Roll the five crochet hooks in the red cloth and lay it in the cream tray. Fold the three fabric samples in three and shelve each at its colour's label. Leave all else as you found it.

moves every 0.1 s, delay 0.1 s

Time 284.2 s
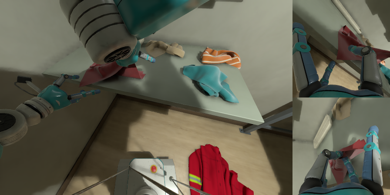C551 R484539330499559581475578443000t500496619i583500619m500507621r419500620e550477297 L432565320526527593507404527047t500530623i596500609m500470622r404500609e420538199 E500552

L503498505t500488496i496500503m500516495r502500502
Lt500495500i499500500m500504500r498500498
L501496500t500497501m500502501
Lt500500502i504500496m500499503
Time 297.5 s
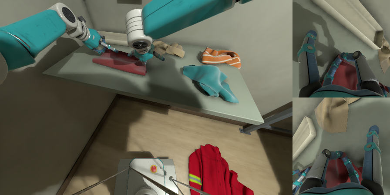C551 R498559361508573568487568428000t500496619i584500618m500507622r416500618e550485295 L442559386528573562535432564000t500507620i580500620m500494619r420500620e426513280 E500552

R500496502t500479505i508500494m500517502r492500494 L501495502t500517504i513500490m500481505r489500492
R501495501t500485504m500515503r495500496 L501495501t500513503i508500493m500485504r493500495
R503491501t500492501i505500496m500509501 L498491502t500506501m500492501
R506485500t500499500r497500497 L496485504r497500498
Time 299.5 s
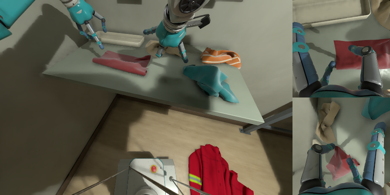C551 R517539343501579562440550437046t500470623i592500612m500530623r408500612e583473299 L444538375518589542591469526052t500533623i596500608m500467623r404500609e419508284 E500552

R507495487498508507500 L504497489498515509500t500503500m500496500
R507496486498508507500t500498500m500502500 L505497490498516509500t500503500m500496500
R507495486498508507500 L506498490497516508500t500504500m500496500
R508496485498508506500t500498500m500502500 L506498490497516508500m500496500
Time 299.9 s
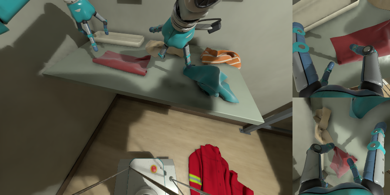C551 R520538337499581559428541443050t500468623i592500612m500532623r408500612e589475297 L446537370515592535598482504060t500537623i596500608m500463623r404500609e418506284 E500552

R508496485498508506500 L506499490498516507500t500504500m500496500
R508496486498508506500 L507499491498516507500t500504500m500496500
R508496487497508506500t500499500m500501500 L507499491497516507500t500505500m500496500
R508496487497508506500t500499500m500501500 L507498491497517507500m500496500e498493504
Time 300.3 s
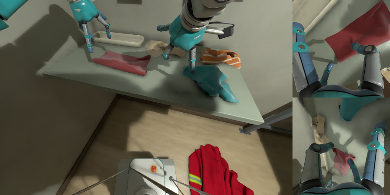C551 R523537331499582557418532452053t500467623i592500612m500533623r408500612e594477295 L449538366512595528598493480069t500541623i596500608m500459623r404500609e418505285 E500552

R507496487498508506500 L507498491497517506500t500504500m500495500
R507496487498508506500t500499500m500502500 L507498491497517506500t500503500
R508496487497508505500 L509498491498516505500t500505500m500495500
R507496488497508505500t500498500 L510498491498517505500
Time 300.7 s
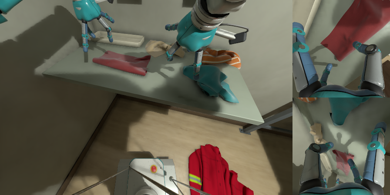C551 R527535326498584554411522461055t500466623i592500612m500534623r408500612e599478293 L452538363509597521590501456077t500545623i596500608m500455623r404500609e417502287 E500552

R507496488498508505500 L509498492497517505500t500506500m500494500
R507496488498508505500m500501500 L509498492497517505500t500504500m500496500
R506496488497508505500 L509498492497517505500t500505500m500494500
R506497488497509505500 L509498492497517504500m500496500
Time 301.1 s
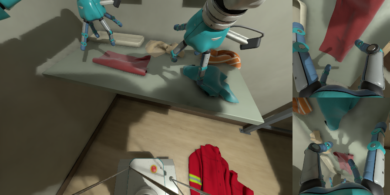C551 R530535321497586551405514472058t500464623i592500612m500536623r408500612e603480291 L456538359506599515575505434088t500551623i596500608m500449623r404500609e419501288 E500552

R505498488497508505500 L509497492497517504500t500506500m500494500
R505498488497508504500 L510497493497517504500t500503500m500497500
R505498489497508504500 L511497493497517503500t500506500m500494500
R505497489497508504500t500499500m500501500 L510498493497517503500t500502500m500497500
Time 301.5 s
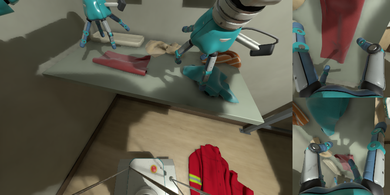C551 R532534316498588547402506483058t500464623i592500612m500536623r408500612e605482289 L460538356503600509555506417098t500556623i596500608m500444623r404500609e421498290 E500552

R504497491498507503500 L508498495497514502500t500505500m500494500
R503498494499505501500 L506498496498510501500m500496500
R501498496 L503498497499505501500
hold
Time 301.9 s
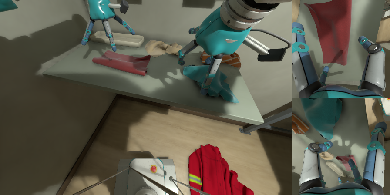C551 R534534313499590544400502492060t500463623i592500612m500537623r408500612e607483287 L463538354502600505539504408109t500561624i596500608m500439623r404500609e423497291 E500552

hold
L500498500
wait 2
Lt500502500i497500503m500498500r503500503
R500499499500500501500 Lt500505500i490500508m500495500r510500508
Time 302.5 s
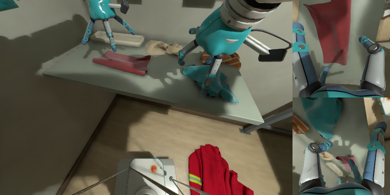C551 R534534313499590544400502492060t500463623i592500612m500537623r408500612e607483287 L463538354502600505539504408110t500562624i596500608m500438623r404500609e424496291 E500552

L500498499t500509500i482500513m500491500r518500512
R500498499 Lt500509500i479500513m500491500r520500512
Lr516500508
hold
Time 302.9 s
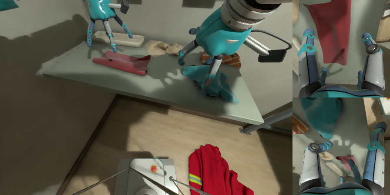C551 R534534313498590544400501492060t500463623i592500612m500537623r408500612e607483287 L463538354502600505539504408126t500571623i579500621m500429623r421500621e424496291 E500552

hold
hold
L501502499t500498500i498500500m500501500r502500501
L503506499499500500500t500494502i490500503m500509503r510500503
L505511499498499500500t500497500i497500500m500503500r504500500
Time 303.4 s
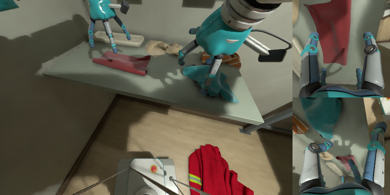C551 R534534313498590544400501492060t500463623i592500612m500537623r408500612e607483287 L464538354502600505539504408126t500572624i573500623m500428623r427500623e424497291 E500552

L506515500498499501500t500497499i496500499m500503499r504500499
L506517499498499501500m500501498r501500498
L506517499498499500500t500497499i498500499m500502499r503500499
L505517499t500496500i496500500m500504500r504500500
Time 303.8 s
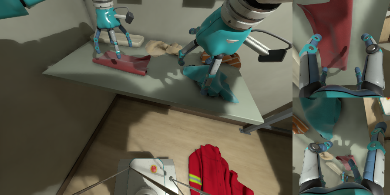C551 R534534313498590544400501492060t500463623i592500612m500537623r408500612e607483287 L466545354501600501540501408121t500568623i566500624m500433624r434500623e428497291 E500552

L504517499t500496500i495500500m500504500r504500500
L503518498500500501500t500496500i496500500m500504500
L502518497t500495502i491500502m500509502r510500502
L502517498500500500500t500484502i475500501m500525501r527500501
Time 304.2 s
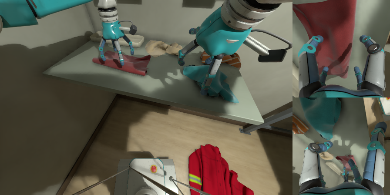C551 R534534313498590544400501492060t500463623i592500612m500537623r408500612e607483287 L468554354500600500540500409112t500563623i562500623m500437623r438500623e432498291 E500552

L501516499t500499501i496500501m500504501r505500501
L501513499t500489500i482500499m500518499r517500499
L500508499t500507498i513500498m500487498r485500498
L500503500i512500498
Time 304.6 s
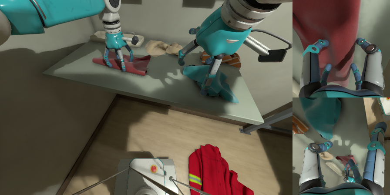C551 R534534313498590544400501492060t500463623i592500612m500537623r408500612e607483287 L468561354500600500540500409092t500555625i549500625m500450625r452500625e435499290 E500552

Lr483500498
L500498499r492500499
hold
Lt500501500
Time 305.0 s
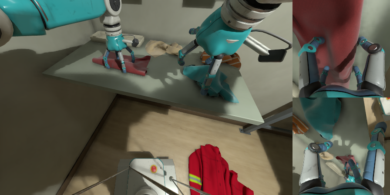C551 R534534313498590544400501492060t500463623i592500612m500537623r408500612e607483287 L468563354500600500540500408106t500560623i560500623m500440623r439500623e435500290 E500552

Lt500498500i498500500m500501500r502500500
Lt500494500i496500501m500503501r504500501
Lt500498500i499500500m500501500r501500500
Lt500498500i496500500m500504500r504500500
Lt500494501i488500501m500512501r512500501
Lt500502500i500500499m500500499r501500500
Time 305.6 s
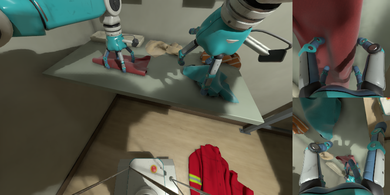C551 R534534313498590544400501492060t500463623i592500612m500537623r408500612e607483287 L468563354500600500540500409102t500557623i558500623m500442624r441500623e435500290 E500552

Lt500499500i496500500m500504500r504500500
Lt500493500i489500500m500511500r511500500
Lt500485500i479500499m500521499r521500499
Lt500484499i478500498m500522498r522500498
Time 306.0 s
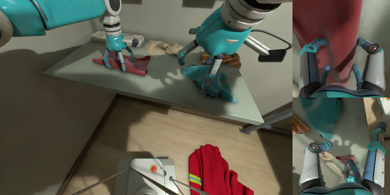C551 R534534313498590544400501492060t500463623i592500612m500537623r408500612e607483287 L468563354500600500540500409093t500554624i552500624m500448624r448500624e435500290 E500552

Lt500484498i480500496m500520496r520500496
Lt500485497i482500496m500517496r518500496
Lt500484497i481500496m500516496r518500496
Lt500487498i485500497m500512497r514500497
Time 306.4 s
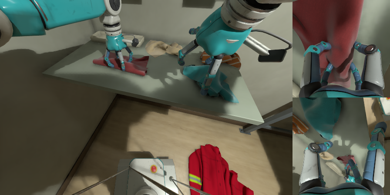C551 R534534313498590544400501492060t500463623i592500612m500537623r408500612e607483287 L468562354500600500540500409067t500543623i539500623m500463623r461500623e435500290 E500552

Lt500490498i488500498m500509498r511500498
Lt500488498i485500497m500512497r514500497
Lt500483496i478500494m500518495r521500495
Lt500482497m500519495
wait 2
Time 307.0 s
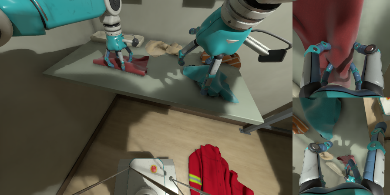C551 R534534313498590544400501492060t500463623i592500612m500537623r408500612e607483287 L468562354500600500540500409066t500543623i539500623m500463623r461500623e435500290 E500552

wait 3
L500498499
L500497500501500499500
L500496500502500499500
L500494500503500499500
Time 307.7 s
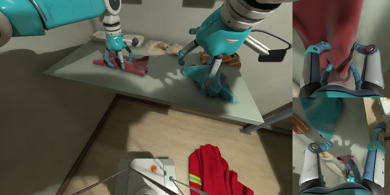C551 R534534313498590544400501492060t500463623i592500612m500537623r408500612e607483287 L468562354501600501540500408065t500542623i539500623m500464623r462500623e435500289 E500552

L500493500503500499500
L500492500503500499500t500482496i478500494m500516495r519500495
L500495499503500499500t500482496i480500494m500512496r517500495
L500497499503500499500t500483496i483500495m500507498r516500495
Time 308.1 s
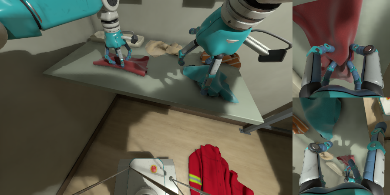C551 R534534313498590544400501492060t500463623i592500612m500537623r408500612e607483287 L468559354502600505540504408042t500535622i529500621m500479618r471500621e432501289 E500552

L500496500t500488497i487500497m500507499r513500496
L500493500503500499500t500492499i492500499m500506500r509500498
L500494499t500498501i500500502m500500502r500500502
L500496499502500500500t500506504i510500506m500490505r490500506
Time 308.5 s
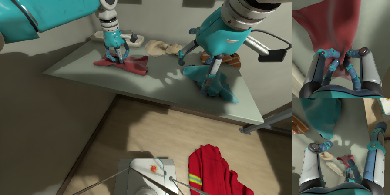C551 R534534313498590544400501492060t500463623i592500612m500537623r408500612e607483287 L468558354503600509540507409018t500518619i512500617m500487617r488500617e429503288 E500552

L500496500m500489505
Lt500505503m500492504
hold
Lt500504501i507500501m500494501r493500501
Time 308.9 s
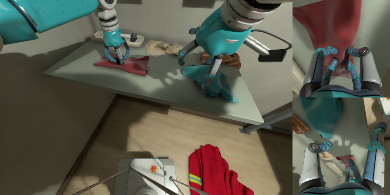C551 R534534313498590544400501492060t500463623i592500612m500537623r408500612e607483287 L468557354503599510540508409034t500525623i522500623m500477622r478500622e428504287 E500552

Lt500504500i507500500m500494500
Lt500504500i506500500
Lt500504500i505500500m500495500r495500500
L500498499499500500500t500505500i506500500m500494500r494500500
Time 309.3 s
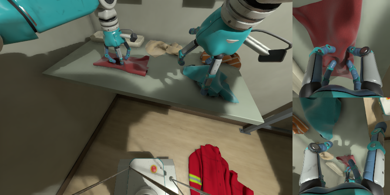C551 R534534313498590544400501492060t500463623i592500612m500537623r408500612e607483287 L468557354503599510540508409043t500529623i528500623m500472623r472500623e428504287 E500552

L501498498498500500500t500505500i506500500m500494500r494500500
L501498498498500501500t500512500i512500500m500488500r488500500
L501498498497500501500t500505500i505500500m500495500r495500500
L501497498497500501500t500511500i511500500m500489500r489500500
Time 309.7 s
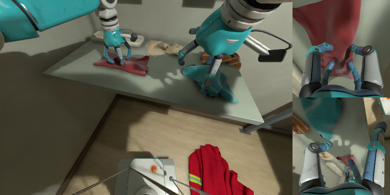C551 R534534313498590544400501492060t500463623i592500612m500537623r408500612e607483287 L468557354502600507540506409060t500537623i536500623m500463623r464500623e429503288 E500552

L502497498497500501500t500504500i505500500m500496500r496500500
L501498498496500501500t500511500i512500500m500488500r488500500
L501498498t500504500i505500500m500496500r495500500
L501497499498500500500t500511500i511500500m500488500r488500500
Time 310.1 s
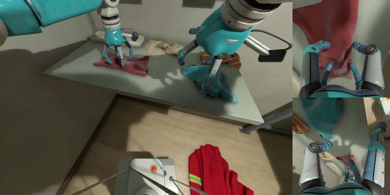C551 R534534313498590544400501492060t500463623i592500612m500537623r408500612e607483287 L469557353501600502540501408078t500546623i545500623m500455623r455500624e432501289 E500552

L501498499498500500500t500516500i516500500m500483500r483500500
L501498499t500516500i517500500m500483500r483500500
Lt500511500
Lr495500499
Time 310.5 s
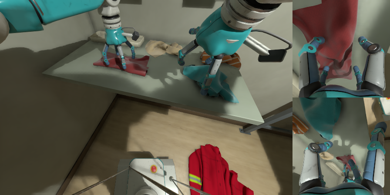C551 R534534313498590544400501492060t500463623i592500612m500537623r408500612e607483287 L469557353501600500540499408110t500562624i561500624m500439624r438500624e434499290 E500552

hold
hold
Li501500500m500499500r499500500
Lt500501500i506500499m500498500r493500499
Lt500504500i516500495m500495500r483500495
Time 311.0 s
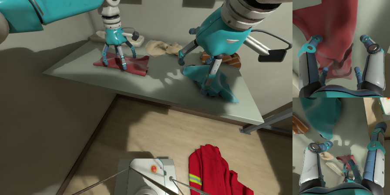C551 R534534313498590544400501492060t500463623i592500612m500537623r408500612e607483287 L469557353501600500540499408116t500565624i565500623m500436623r435500623e433499290 E500552

Lt500506500i525500490m500493500r478500492
Lt500507500i524500488m500494500r479500490
Li518500489m500496500r485500491
Lr490500493
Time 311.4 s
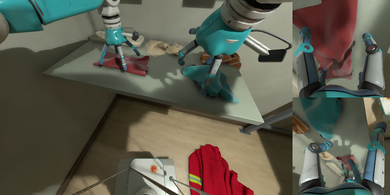C551 R534534313498590544400501492060t500463623i592500612m500537623r408500612e607483287 L469557353501600500540499408126t500572624i589500614m500428623r413500615e433499290 E500552

Li505500496r493500494
hold
L500498499500501501500t500498500m500502501r498500498
L500498499500504501500t500494502i499500501m500508503r500500501
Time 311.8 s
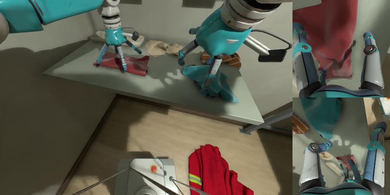C551 R534534313498590544400501492060t500463623i592500612m500537623r408500612e607483287 L469557353501600500540500408126t500573624i596500609m500427623r405500609e433499290 E500552

L500498499500507500500t500496500i500500499m500504500r499500500
L501497500500511500500t500497499i500500499m500504499
L501497500500514500500t500494498i501500499m500505498
L502497500500515500500t500498500i501500500m500501500
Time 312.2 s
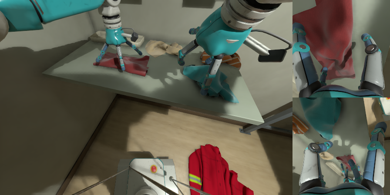C551 R534534313498590544400501492060t500463623i592500612m500537623r408500612e607483287 L469557353500600500528500404121t500568624i595500609m500433624r404500609e434499290 E500552

L501498500501515500500t500494501i499500501m500509502r502500501
L501498500501515500500t500497500i499500501m500504500r500500499
L500498499500515500500t500492499m500508499r499500499
L501497499500515500500t500492499m500507498
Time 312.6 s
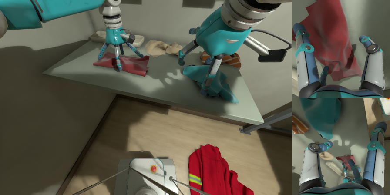C551 R534534313498590544400501492060t500463623i592500612m500537623r408500612e607483287 L470557354500600500505500400108t500562624i594500611m500440624r405500609e434498291 E500552

L501498499500515500500t500492499m500509499
L501498500500516500500t500493500m500504500e498495503
Re499496502 L501499500500515500500t500494500m500505500
L501501499500513500500t500494500m500505500
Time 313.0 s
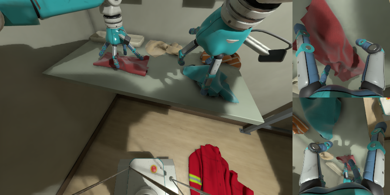C551 R534534313498590544400501492060t500463623i592500612m500537623r408500612e607483287 L470556354500600500481500402092t500552623i594500611m500448623r403500608e433497291 E500552

L501504498500510500500t500493500
L502507499500506500500m500505500
L501508499500504500500t500500501m500505500
L501508499t500501500
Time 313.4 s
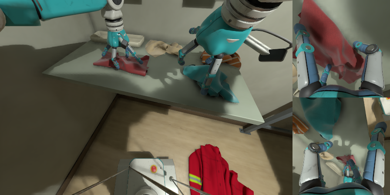C551 R534534313498590544400501492060t500463623i592500612m500537623r408500612e607482288 L471559354500600500469500405079t500545623i594500611m500453623r403500608e434497291 E500552

L501509499t500499500m500502500
L500507499t500493499i501500499m500507499r502500502
L500504499500501500500t500497500i502500498m500501500r500500501
L500501499t500496499m500508499r501500501
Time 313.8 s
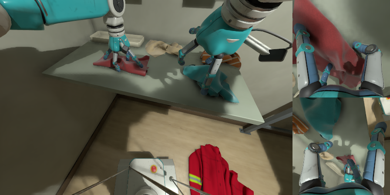C551 R534534313498590544400501492060t500463623i592500612m500537623r408500612e607482288 L471563353500600500467500405073t500543623i594500611m500457623r404500608e436497291 E500552

Lt500502500i503500497m500499501
Lm500498501r500500499
hold
Lt500498500m500500501r498500498
Lt500496500i502500498m500505500r498500498
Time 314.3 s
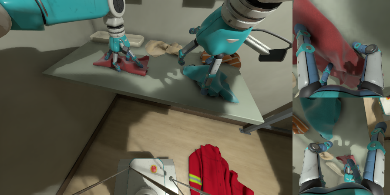C551 R534534313498590544400501492060t500463623i592500612m500537623r408500612e607482288 L471563354500600500467500406072t500544623i593500611m500458623r406500611e436497291 E500552

Lt500498500i503500497m500502500r497500497
L499501498t500499500m500502500
Lt500495499i502500498m500508499r498500498
Lt500499500i503500497m500502500r497500497
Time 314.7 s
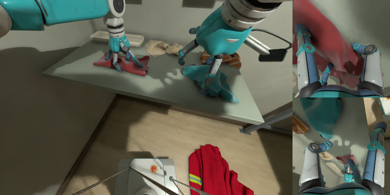C551 R534534313498590544400501492060t500463623i592500612m500537623r408500612e607482288 L471563354500600501467501406068t500541623i593500611m500459623r407500611e436497291 E500552

Lt500495500i502500498m500507500r498500498
Lt500492499i501500500m500511499r500500499
Lt500490499i497500502m500514498r503500502
Lt500490498i496500503m500513497r504500503
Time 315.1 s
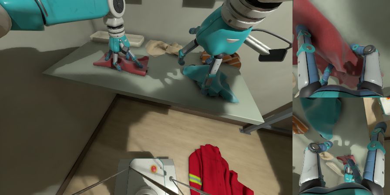C551 R534534313498590544400501492060t500463623i592500612m500537623r408500612e607482288 L471564354500600500467500406056t500535622i592500612m500466622r409500613e436497291 E500552

L500500498t500492499i495500504m500511498r504500503
Li494500504
Lt500492498m500510498r501500501
L499500498t500491498m500511497
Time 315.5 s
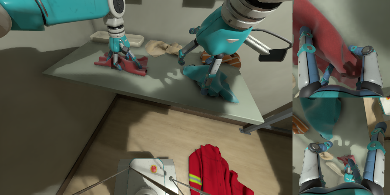C551 R534534313498590544400501492060t500463623i592500612m500537623r408500612e607482288 L471564353500600500467500406049t500532622i586500616m500470622r414500617e436497291 E500552

Li495500503
L499500498i495500503r501500500
Li495500503m500512497
Lt500492498
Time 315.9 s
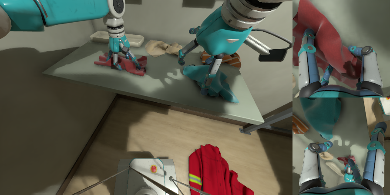C551 R534534313498590544400501492060t500463623i592500612m500537623r408500612e607482288 L471564353500600500466500406048t500531622i581500619m500470622r414500617e436498291 E500552

Lr505500503
Lr506500503
L499500498t500492498
Lr505500503
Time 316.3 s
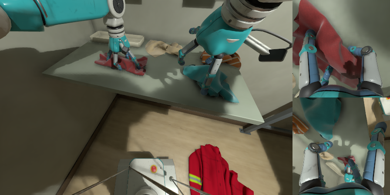C551 R534534313498590544400501492060t500463623i592500612m500537623r408500612e607482288 L471564353500600500467500406047t500530622i580500620m500470622r417500618e436498291 E500552

Lr506500503
L498500498
Lr505500503
Lr506500503
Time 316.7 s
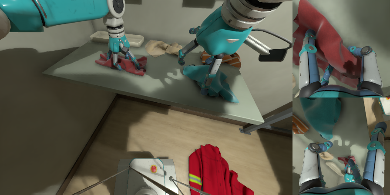C551 R534534313498590544400501492060t500463623i592500612m500537623r408500612e607482288 L471564353500600500467500406047t500530623i580500620m500470622r418500619e435498291 E500552

hold
Lr505500502
hold
Lr505500503
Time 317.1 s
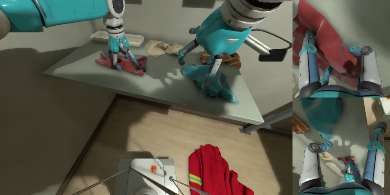C551 R534534313498590544400501492060t500463623i592500612m500537623r408500612e607482288 L471564353500600500467500406047t500530623i580500620m500470622r419500619e435498291 E500552

Lm500513497
hold
Lr505500502
L500499499r504500502
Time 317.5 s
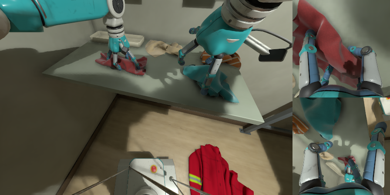C551 R534534313498590544400501492060t500463623i592500612m500537623r408500612e607482288 L471563353500600500467500406047t500530623i580500620m500470622r418500619e435498291 E500552

L500498499t500491497
L500496499m500514496r505500503
L500494499
L500493499r504500502
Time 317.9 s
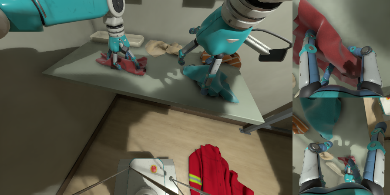C552 R534534313498590544400501492060t500463623i592500612m500537623r408500612e607482288 L471563353500600500467500406047t500530622i580500620m500470623r420500620e435498291 E500552

L500493500
L500493500
L500492500
L500492500r502500501
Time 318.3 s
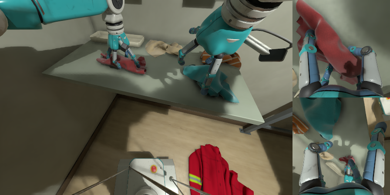C551 R534534313498590544400501492060t500463623i592500612m500537623r408500612e607482288 L471561353500600500467500406046t500530622i580500620m500470623r422500621e434497291 E500552

L500493499
L500494499
L500495499
hold
